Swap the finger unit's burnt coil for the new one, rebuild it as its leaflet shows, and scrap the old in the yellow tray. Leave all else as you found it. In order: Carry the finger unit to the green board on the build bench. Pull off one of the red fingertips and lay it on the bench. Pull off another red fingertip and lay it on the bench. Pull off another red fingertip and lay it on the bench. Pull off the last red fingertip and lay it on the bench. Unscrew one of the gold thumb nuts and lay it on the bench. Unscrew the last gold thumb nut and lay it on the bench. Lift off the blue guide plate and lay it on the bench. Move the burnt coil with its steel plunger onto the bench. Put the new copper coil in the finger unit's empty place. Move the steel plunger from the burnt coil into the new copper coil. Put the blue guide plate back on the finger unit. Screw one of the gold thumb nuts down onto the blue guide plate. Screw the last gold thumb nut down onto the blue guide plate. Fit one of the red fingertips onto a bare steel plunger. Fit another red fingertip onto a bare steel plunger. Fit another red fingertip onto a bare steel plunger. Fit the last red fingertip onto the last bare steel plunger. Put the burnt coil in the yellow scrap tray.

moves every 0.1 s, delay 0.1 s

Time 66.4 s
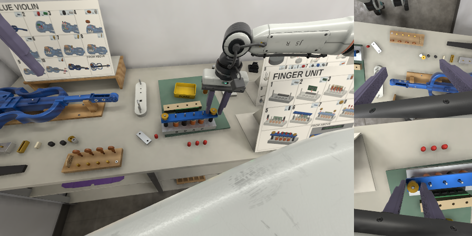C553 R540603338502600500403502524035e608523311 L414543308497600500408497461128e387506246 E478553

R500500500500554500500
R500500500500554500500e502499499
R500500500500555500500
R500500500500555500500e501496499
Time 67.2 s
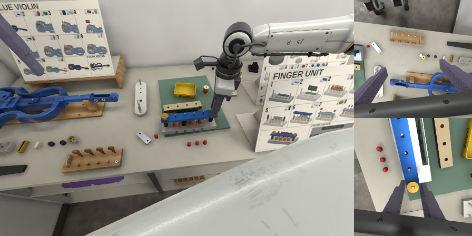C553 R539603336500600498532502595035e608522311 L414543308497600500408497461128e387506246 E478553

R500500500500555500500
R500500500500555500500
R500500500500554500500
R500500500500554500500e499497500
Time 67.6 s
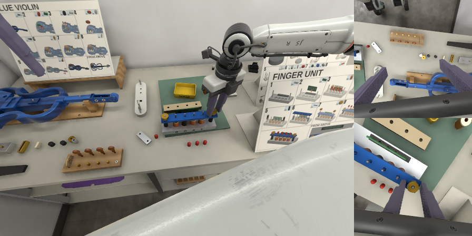C553 R538603335499600499592502539035e608522311 L414543308497600500408497461128e387506246 E478553

R500500500500555500500
R499499500500555500500
R500500500500555500500
R500501500500554500500e500498500
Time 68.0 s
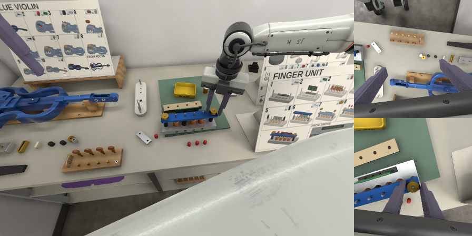C553 R536603337498600500591502459035e608521311 L414543308497600500408497461128e387506246 E478553

R500500500500554500500
R500500500500555500500
R500500500500542500500
R500500500500520500500
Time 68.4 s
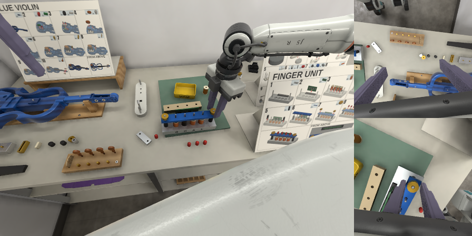C553 R537603338499600501531502405035e608521311 L414543308497600500408497461128e387506246 E478553

hold
hold
R500500500500500500488
hold
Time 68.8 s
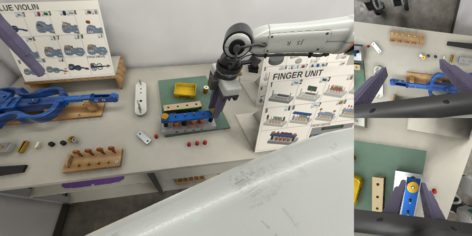C553 R537603339499600502513502401035e608522311 L414543308497600500408497461128e387506246 E478553

hold
hold
hold
hold
R500500500500487500495e499496500
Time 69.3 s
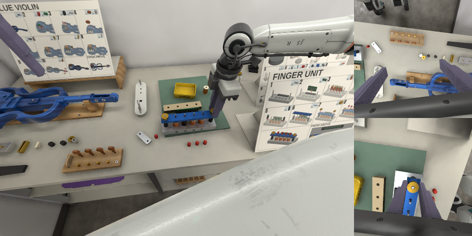C553 R537603339499600502513502401027e608522311 L414543308497600500408497461128e387506246 E478553

R500500500500465500500
R500500500500450500500
R500500500500446500500
R500500500500446500500e500500500
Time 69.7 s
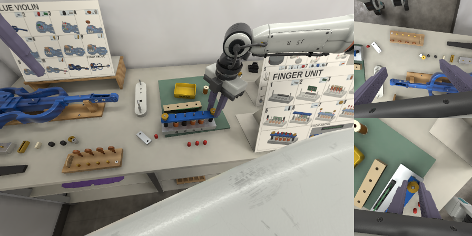C553 R536603338498600501563502423027e608521311 L414543308497600500408497461128e387506246 E478553

R500500500500446500500
R500500500500445500500
R500500500500445500500
R500500500500445500500e500499500
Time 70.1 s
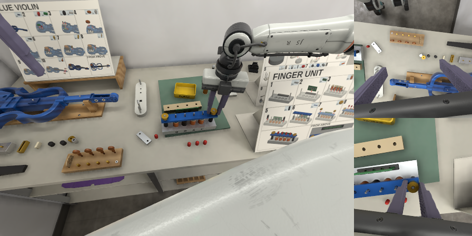C553 R537603336498600499600502495027e608522311 L414543308497600500408497461128e387506246 E478553

R500500500500445500500
R500500500500445500500
R500500500500446500500e500500500
R500500500500446500500
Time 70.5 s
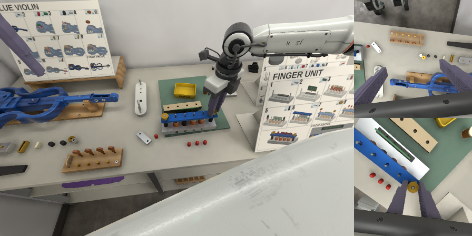C553 R538603335499600498571502570027e608522311 L414543308497600500408497461128e387506246 E478553

R500500500500445500500
R500500500500445500500e502499499
R500500500500445500500
R500500500500445500500
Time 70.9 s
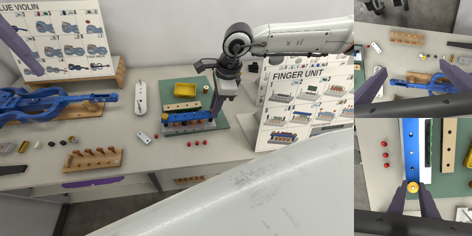C553 R540603336501600498496502600027e608522311 L414543308497600500408497461128e387506246 E478553

R500500500500446500500
R500500500500446500500e502500499
R500500500500445500500
R500500500500445500500
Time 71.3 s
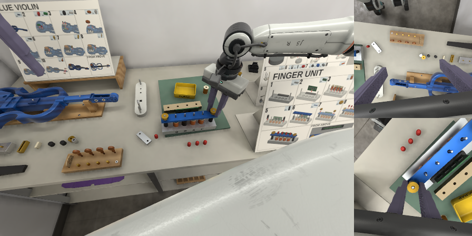C553 R540603337502600499424502565027e608523311 L414543308497600500408497461128e387506246 E478553

R500500500500445500500e500500500
R500500500500445500500
R500500500500445500500
R500500500500446500500e499498500
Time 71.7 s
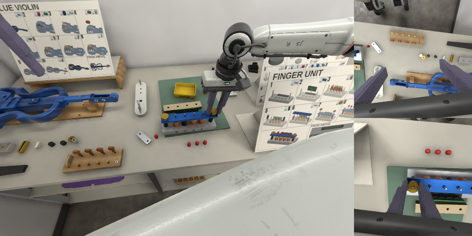C553 R540603339502600501401502487027e608523311 L414543308497600500408497461128e387506246 E478553

R500500500500446500500
R500500500500458500500
R500500500500479500500
hold
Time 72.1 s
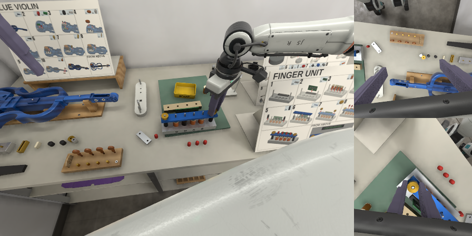C553 R538603339501600502431502427027e608523311 L414543308497600500408497461128e387506246 E478553

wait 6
R500501500500500500515
R500501500500500500509
hold
hold
hold
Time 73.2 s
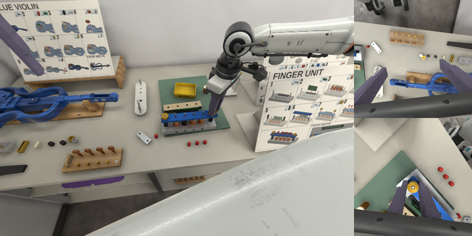C553 R538603339501600502433502426027e608523311 L414543308497600500408497461128e387506246 E478553

hold
hold
hold
R500499500500513500500
R500499500500535500500
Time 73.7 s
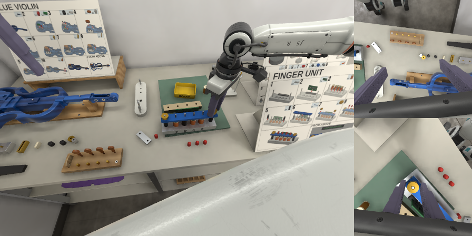C553 R538603339501600502433502426036e608523311 L414543308497600500408497461128e387506246 E478553

R500500500500549500500
R500501500500554500500e500497500
R500500500500555500500
R500500500500555500500
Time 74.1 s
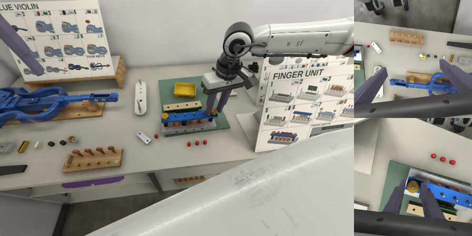C553 R540603339502600501402502483036e608523311 L414543308497600500408497461128e387506246 E478553

R500500500500555500500
R500500500500555500500e500499500
R500500500500554500500
R500500500500554501500e500497499
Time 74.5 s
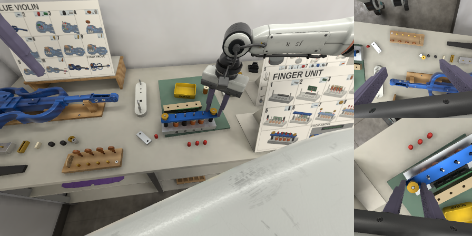C553 R540603337502600499421502561036e608523311 L414543308497600500408497461128e387506246 E478553

R500500500500555501500
R500500500500555500500
R500500500500555500500
R500500500500554500500e500499500
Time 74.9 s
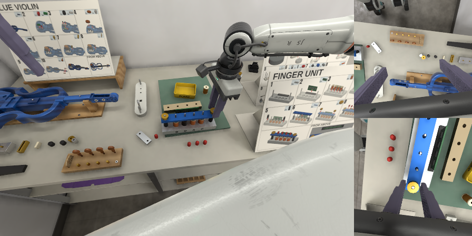C553 R540603336501600498492502600036e608522311 L414543308497600500408497461128e387506246 E478553

R500500500500554500500
R500500500500555500500
R500500500500555500500e499497500
R500500500500555500500
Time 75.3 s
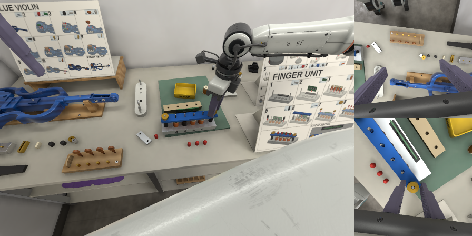C553 R538603335499600498568502573036e608523311 L414543308497600500408497461128e387506246 E478553

R499500500500555500500
R500500500500554500500
R500500500500554500500e499497500
R500500500500555500500
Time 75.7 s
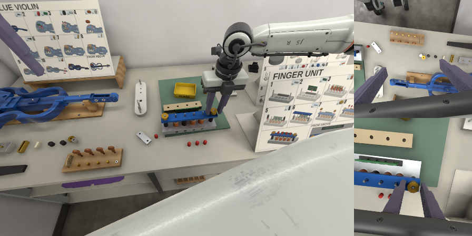C553 R537603336498600499600502499036e608522311 L414543308497600500408497461128e387506246 E478553

R500500500500555500500
R500500500500555500500
R500500500500555500500e499496500
R500500500500554500500
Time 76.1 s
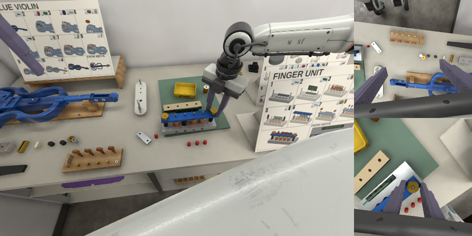C553 R536603338498600501566502425036e608521311 L414543308497600500408497461128e387506246 E478553

R500500500500542500500
R501500499499520499500
R501500500
R500500500500500500500
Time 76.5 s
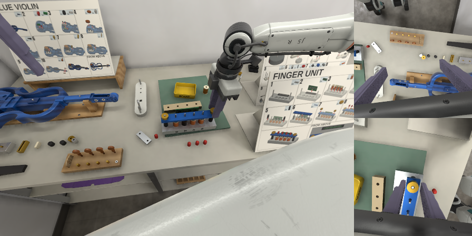C553 R537603338499600501513502401036e607520311 L414543308497600500408497461128e387506246 E478553

R500500500500500500488
R500500500
hold
hold
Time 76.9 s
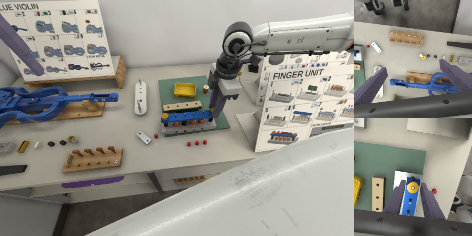C553 R537603339499600501513501401036e607520311 L414543308497600500408497461128e387506246 E478553

hold
R500500500500500500495
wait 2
R500500500500487500500
R500500500500465500500
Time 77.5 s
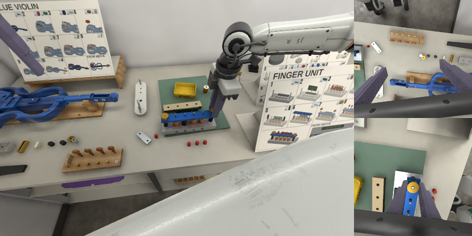C553 R537603339499600501513501401026e607520311 L414543308497600500408497461128e387506246 E478553

R500500500500451500500
R500500500500446500500e502498499
R500500500500445500500
R500500500500445500500
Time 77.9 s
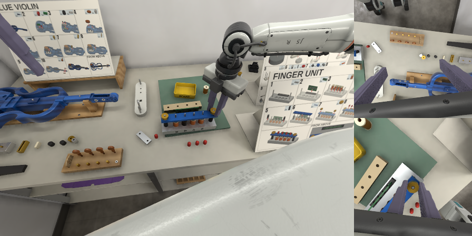C553 R536603337499600501571501429026e607521311 L414543308497600500408497461128e387506246 E478553

R500500500500446500500
R500500500500446500500
R500500500500445500500e499498500
R500500500500445500500
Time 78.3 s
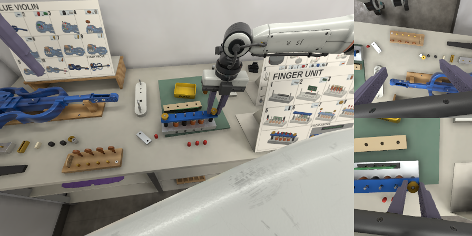C553 R537603336499600500600501504026e608522311 L414543308497600500408497461128e387506246 E478553

R500500500500445500500
R500500500500445500500
R500500500500445500500
R500500500500445500500e499497500
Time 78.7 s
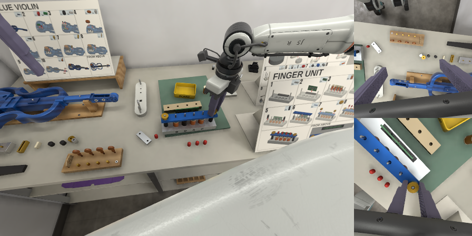C553 R538603335499600499564501577026e608522311 L414543308497600500408497461128e387506246 E478553

R500500500500445500500
R500500500500446500500
R500500500500446500500
R500500500500445499500
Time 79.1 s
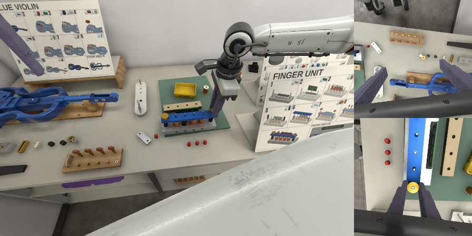C553 R540603336501600499486501599026e608522311 L414543308497600500408497461128e387506246 E478553

R500500500500445499500e499499501
R500500500500445500500
R500500500500445500500
R500500500500445500500
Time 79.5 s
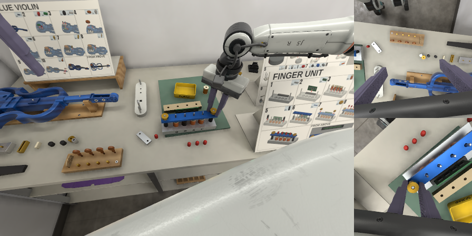C553 R540603338502600500417501556026e608523311 L414543308497600500408497461128e387506246 E478553

R500500500500445500500e499497500
R500500500500446500500
R500500500500446500500
R500500500500445500500
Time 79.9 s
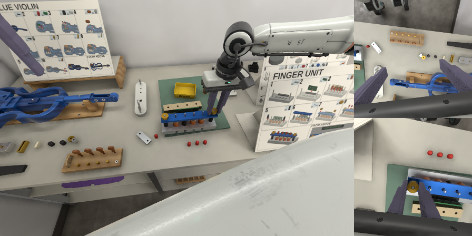C553 R539603339501600501403501477026e608522311 L414543308497600500408497461128e387506246 E478553

R500500500500457500500
R500500500500480500500
R500500500500495500500
hold
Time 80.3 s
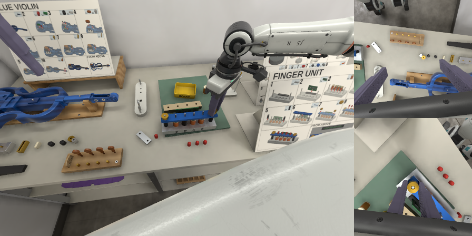C553 R538603339500600502432501427026e608523311 L414543308497600500408497461128e387506246 E478553

hold
R500500500500500500514
R500500500500500500509
hold
hold
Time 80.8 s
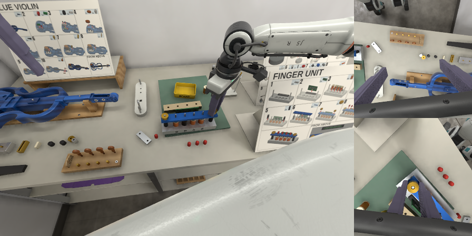C553 R538603339500600502433502426037e608523311 L414543308497600500408497461128e387506246 E478553

hold
hold
hold
hold
R500500500500512500500
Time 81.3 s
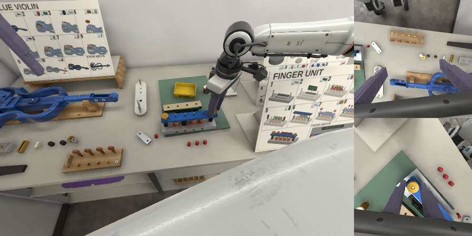C553 R538603339500600502433501426035e608523311 L414543308497600500408497461128e387506246 E478553

R500500500500534500500e500498500
R500500500500548500500
R500500500500552500500
R500500500500553500500e499497500
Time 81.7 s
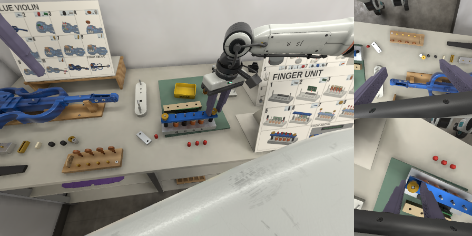C553 R539603339501600501404502471035e608523311 L414543308497600500408497461128e387506246 E478553

R500500500500554500500
R500500500500554500500
R500500500500553500500
R500500500500553500500e500499500
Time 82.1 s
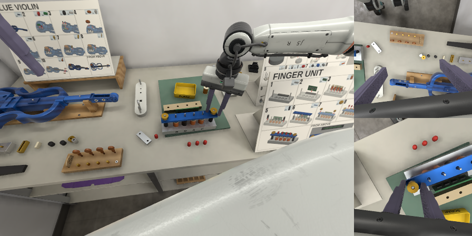C553 R540603338502600500413502549035e608523311 L414543308497600500408497461128e387506246 E478553

R500500500500553500500
R500500500500553500500
R500500500500553500500e500498500
R500500500500553500500
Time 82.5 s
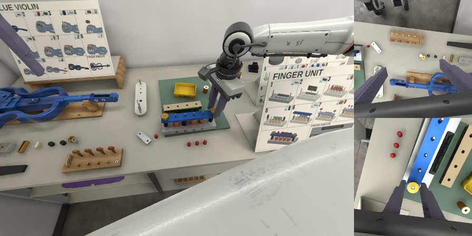C553 R540603336501600498476502597035e608523311 L414543308497600500408497461128e387506246 E478553

R500499500500553500500
R500500500500554500500e500499500
R500500500500554500500
R500500500500553500500
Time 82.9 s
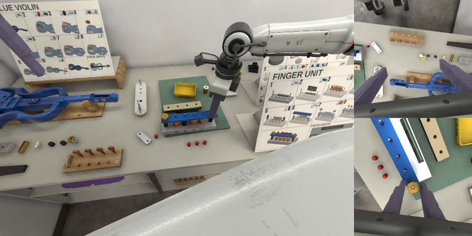C553 R539603335500600498554502584035e608522311 L414543308497600500408497461128e387507246 E478553

R500501499500553500500e501497499
R500500500501553500500
R500500500501553500500
R500500500500553500500
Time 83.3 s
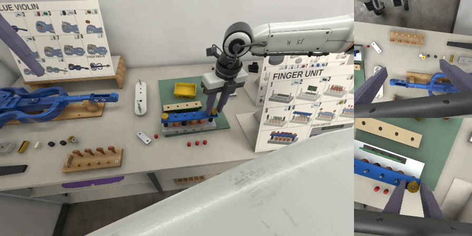C553 R537603336499600499598502519035e608521311 L414543308497600500408497461128e387506246 E478553

R500500500500553500500e500498500
R500500500500553500500
R500500500500553500500
R500500500500554500500e499497500
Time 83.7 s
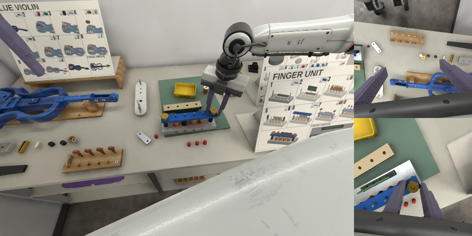C553 R536603337498600501582502442035e608521311 L414543308497600500408497461128e387506246 E478553

R500500501500554500500
R500500500500541500500
R500500500500519500500
hold
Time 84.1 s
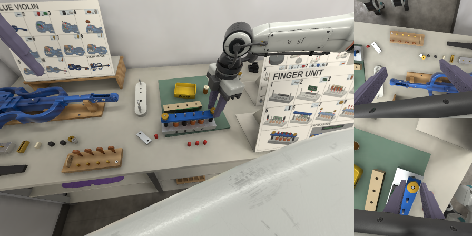C553 R537603338499600502528502404035e608521311 L414543308497600500408497461128e387506246 E478553

R500500500500500500500
R500500500500500500488
hold
hold
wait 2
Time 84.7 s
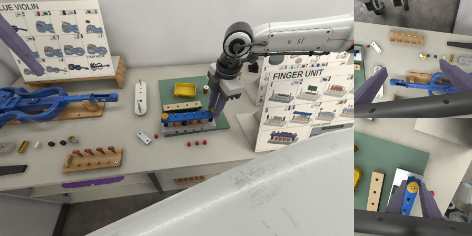C553 R537603338499600502527502404026e608521311 L414543308497600500408497461128e387506246 E478553

hold
R500500500500488500496
R500500500500466500500
R500500500500452500500e500500500
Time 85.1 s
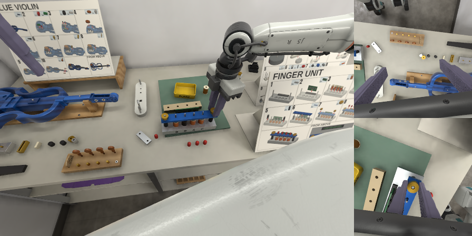C553 R536603338499600501541502409026e608521311 L414543308497600500408497461128e387506246 E478553

R500500500500448500500
R500500500500447500500
R500500500500446500500e500500500
R500500500500446500500
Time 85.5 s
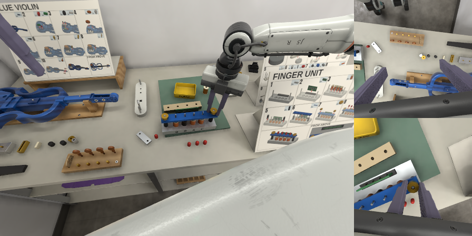C553 R536603337498600500594502465026e608522311 L414543308497600500408497461128e387506246 E478553

R500500500500447500500
R500499500500447500500
R500499500500447500500e499497500
R500499500500447500500
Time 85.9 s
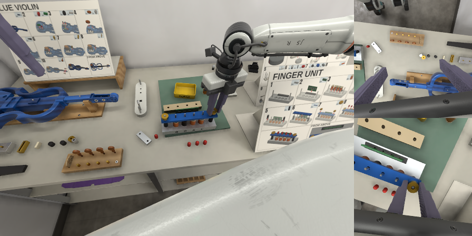C553 R538603335499600499590502544026e608522311 L414543308497600500408497461128e387506246 E478553

R500499500500446500500
R500499500500446500500
R500499500500447500500
R500499500500447500500e500500500
